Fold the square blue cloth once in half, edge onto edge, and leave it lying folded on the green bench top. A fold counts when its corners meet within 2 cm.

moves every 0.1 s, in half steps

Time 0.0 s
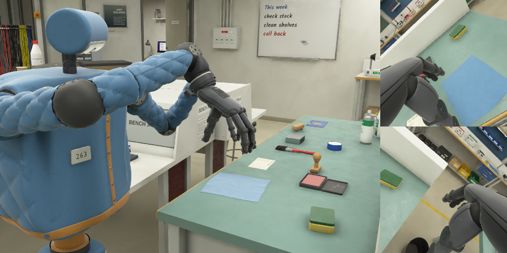C514 R521560465500600500584500446096t517487622i529606624m506607625r482607621e445529424 L528586576500600500416500554096t517513622i529394623m506393625r482393621e474591634

R496498500 L496496500r500501500
L497502492t500495502i499506501m500506500r501506500e500490506
L500508480t500489502i499511501m500512500r501512500e499478516
L504514472i499511501m500512500r501512500e505474516
L505518465t500489500i499512500m500512500r501512500
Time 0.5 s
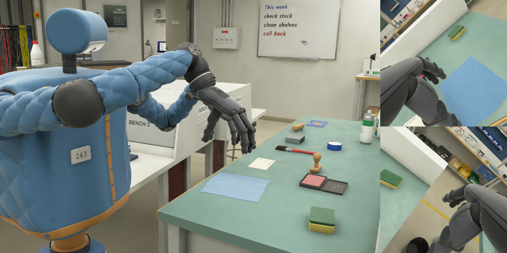C514 R521560465500600500584500446096t517487622i529606624m506607625r482607621e445529424 L530589571499600500416499554081t517502624i528405625m506405625r483405621e475587636

R498496498 L505524461t500490500i499512500m500512500r501512500
L505526458t500490500i499511500m500512500r501512500
L505528458t500488500i499511500m500512500r501512500
L507530457t500489500i500505500m500510500r500505500
L507532457t500491500i500505500m500505500r500505500
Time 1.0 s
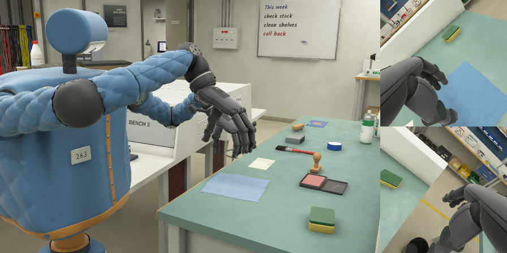C514 R521560465500600500584500446096t517487622i529606624m506607625r482607621e445529424 L532598559499600500416499554049t517486624i527421625m506422625r484420621e480584636

L505532458t500498500i500504500m500503500r500504500
L505532460t500498500
L503534464i500502500m500502500r500502500
L504534468498500498500t500491498i500504499m500503499
L504532470t500498500i500502500m500501500
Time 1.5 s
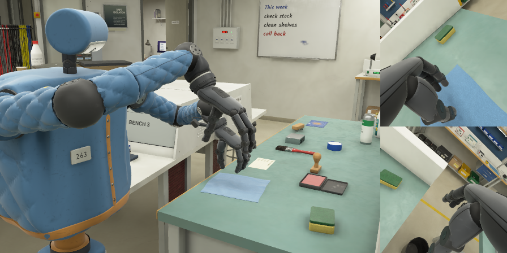C514 R521560465500600500584500446096t517487622i529606624m506607625r482607621e445529424 L534608549500600500416500554039t517480623i526426624m506425624r485424621e486582633

L502528474500500498500i500499500
L502526478i500498500
L501524482m500499500
L499520486
L499510490
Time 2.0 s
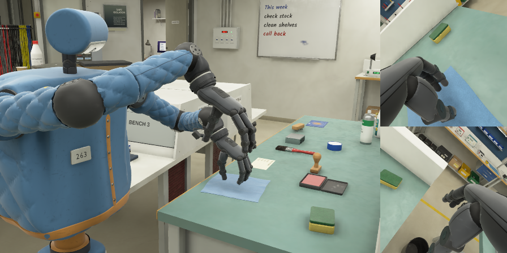C514 R521560465500600500584500446096t517487622i529606624m506607625r482607621e445529424 L536616544500600500416500554041t517482624i526424624m506424624r485424621e488586629

L498502496
hold
hold
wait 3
L496494500
hold
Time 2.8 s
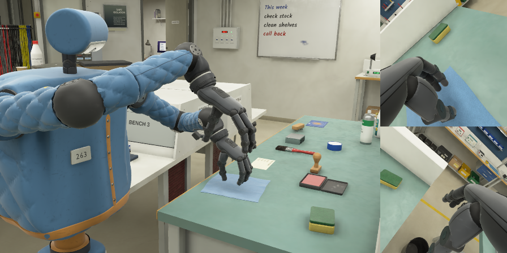C514 R521560465500600500584500446096t517487622i529606624m506607625r482607621e445529424 L535615544501600500416500554042t517482624i526424624m506424624r485424621e488587629

hold
L496498500
L496510498
L496524496
L496528496
L496526498
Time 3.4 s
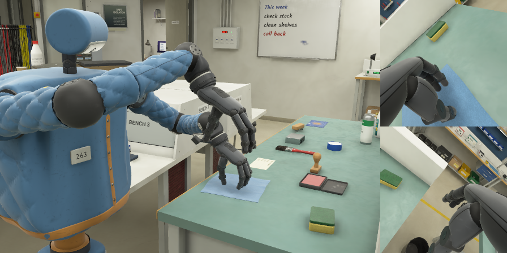C514 R521560465500600500584500446096t517487622i529606624m506607625r482607621e445529424 L535620543500600500416500554042t517482624i526424624m506424624r485424621e487589628

L498522500
L498518500
L498508500
hold
hold
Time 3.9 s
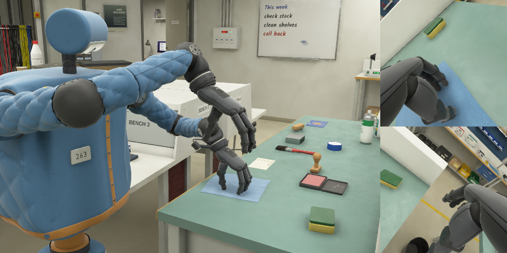C514 R521560465500600500584500446096t517487622i529606624m506607625r482607621e445529424 L535624543501600500416500554042t517482624i526424624m506424624r485424621e485590628

L491502493
L485504485500504500500
L476504474500508500500
L469504464500510500500
L463504457498512500500
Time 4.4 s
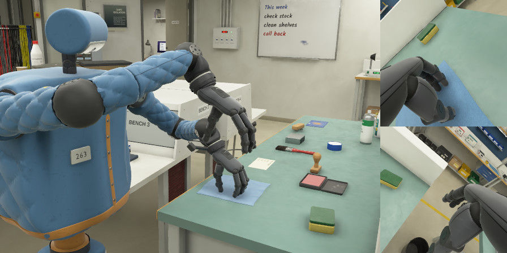C514 R521560465500600500584500446096t517487622i529606624m506607625r482607621e445529424 L531624537501600500419500559041t515482624i526424624m506424624r485424621e487593625

R496500500t500502501i500498501m500497500r500497500 L458504451498514500500
R493508513t500508502i499492501m500492500r501492500 L454504447500516500500
R490518525t500511501i499489501m500488500r501488500 L454504445500516500500t503501499
R489526535t500510501i499489500m500488500r501488500 L454504445498516500500
R489532539500502500500t500512500i499489500m500488500r501488500 L456504449498516500500t504501500
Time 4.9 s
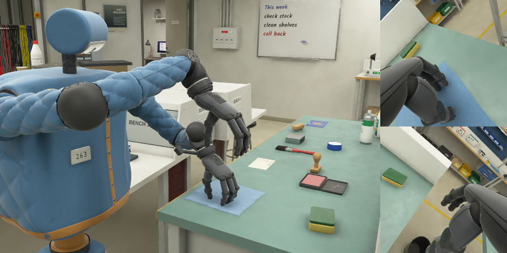C514 R520565471500600500584500446079t517499624i528593625m506594625r483593621e447531426 L520624523501600499429501570042t517483623i526425624m506424624r485424621e489600614

R487536543t500512500i499488500m500488500r501488500 L460502455500514500500m500500501
R486540547t500512500i499488500m500488500r501488500 L467502462500512500500t502500501i500499501
R486544549t500511500i499488500m500488500r501488500 L472502470500510500500
R486546549t500502500i500499500m500499500r500495500e516516525 L478500480500506500500t501499500
R486548549500502498500t500512499i500494499m500497499r500496500e514498529 L487488489m500499500
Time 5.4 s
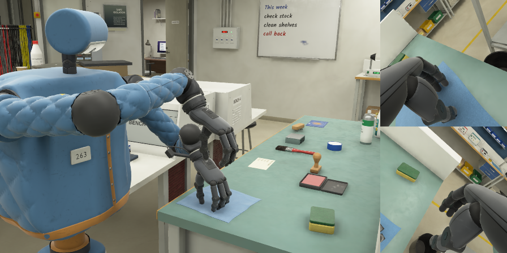C514 R516577484500600500584500445051t517513624i527580625m506580625r485578621e451535432 L514624515501600500435501576042t519483623i526424625m506425625r485424621e491605606

R486552549t500501500i500497500m500497500r500498500e515494533 L494474498500502502500t500499500
R484552547t500503500 L505462508t499500501
R484556547t500505499i500496500m500498500 L513460517500500500500t498500500
R487556543500502500500t501517497i499491499m500496499 L526466530
R489554541t500502500i500499500m500499500 L540474545500498500500
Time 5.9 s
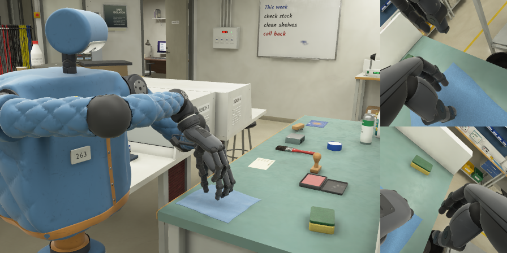C514 R513593497500600499583499444031t517526622i526571624m506575624r485576621e455539441 L519615520500600499435501576042t517482624i526424625m506424625r485424621e494601608

R489554539t500496501i500503500e512542529 L548482556
R489554535e510560527 L553486560500498500500
R488550531500502500500e508556527 L553492560
R490546529e504550524 L548498556i500501499
R492542525t500499500e502544522 L540502549500498498500
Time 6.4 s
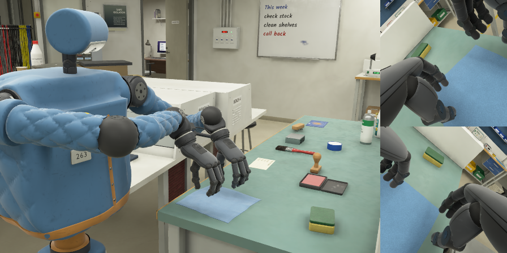C514 R511608507500600499582500443041t517519624i526575624m506576624r485576621e457552449 L533614536500600499434501575042t517482623i526424625m506424625r485424621e492589624

R492540521e500542520 L531502538
R491534517e497544516 L520504525
R495526512500502498500e497534514 L511504515
R496514506 L504500506
hold
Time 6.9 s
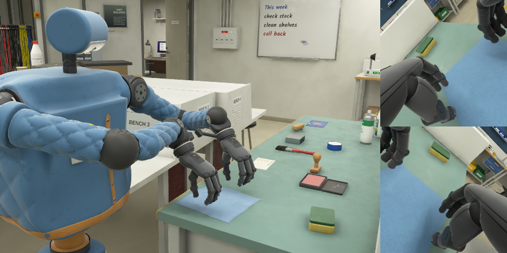C514 R510616510501600499582499442041t517518624i526575624m506576624r485576621e457561453 L537615541501600499434501575042t517482623i526425624m506424625r485424621e489585629

hold
L496498500
hold
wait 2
R496496498
R494494498
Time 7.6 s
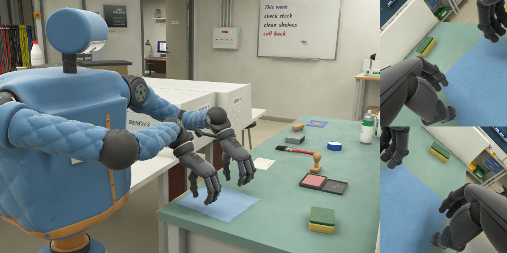C514 R510615510501600499582499442041t517518624i526575624m506576624r485576621e457561453 L537615541501600499433501575042t517482623i526425624m506424625r485424621e489585629

hold
hold
hold
R498502500 L494502500500494500500
R498510500 L490510501500490500500
R498528500500502500500e494532506 L488528501500488500500
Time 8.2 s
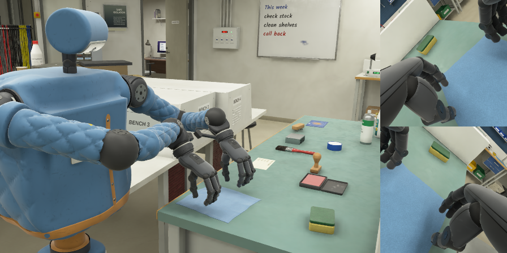C514 R510616510501600499582499442041t517518624i526575624m506576624r485576621e457561453 L536616541501600499431501572042t517482623i526425624m506424625r485424621e488586628

R498544500e490550507 L492542501500488500500
R498540500e492538507 L494538500
R498524498 L498524500
R498510500 L498510500
hold
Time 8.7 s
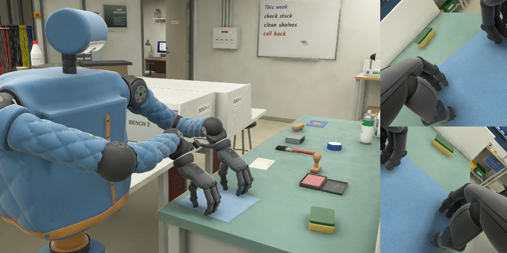C514 R510624510501600499581499442041t517518623i526575624m506576624r485576621e456569454 L536624541501600499427501568042t517482623i526425624m506424625r485424621e485591628

R498506498
Rt500499500
Rt500502500i500498500m500497500r500497500 Lt500498500i500502500m500503500r500503500
Rt500505500i500496500m500495500r500495500 Lt500496500i500504500m500505500r500505500
Rr500495500 Lr500505500
